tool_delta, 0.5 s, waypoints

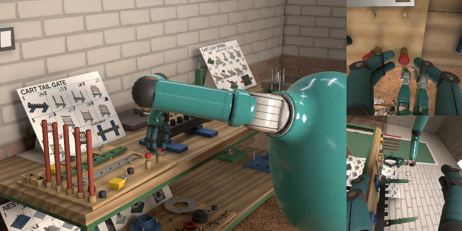R 416 561 1787, -88 -21 -43, 27 -96 -8, 126, tips 0 -75 146, 12 74 147, -12 74 147. L -54 603 1685, 0 100 0, 58 0 81, 34, tips 0 26 145, 12 -25 147, -12 -25 147. Base. Camera 1523, 0 28 96, 100 1 0

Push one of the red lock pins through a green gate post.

R500500500t500500500i500500500m500500500 L501498503500500500490t500495500i500506500m500506500
